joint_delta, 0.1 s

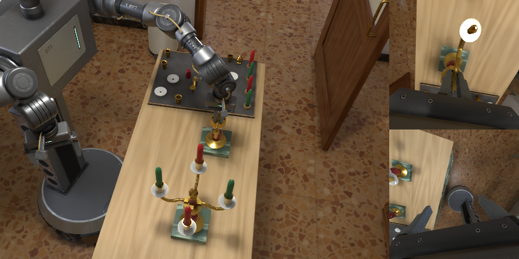R joints 153 53 -125 133 -80 37 -152, 360 -359 1240, 0 0 -100, -72 -70 0, 110. L joints 99 -1 -127 42 -69 33 61, 678 150 1023, 0 0 -100, -97 -26 0, 13. Torso joints 825. Base. Camera 951 -783 2200, -23 57 -79, 91 41 4

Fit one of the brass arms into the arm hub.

R500500500501500500500500 L491502503500506491502487 B500500500
